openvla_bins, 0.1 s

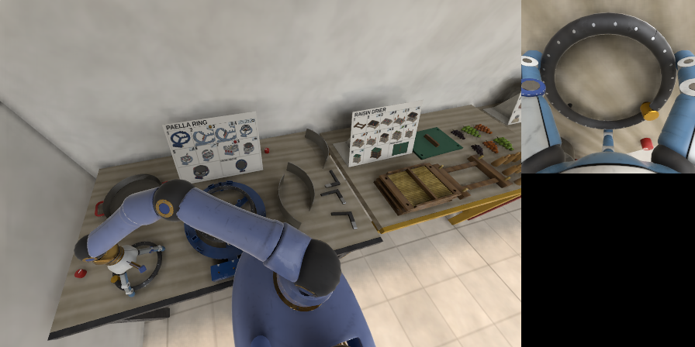R -469 353 731, 0 59 81, -78 50 -37, 142, tips 0 -95 139, 82 48 138, -82 48 139. Base. Camera 809, 0 -59 -81

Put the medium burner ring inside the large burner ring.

128 128 128 128 128 128 255 128 133 130 121 125 130 135 124 130 128 128 128
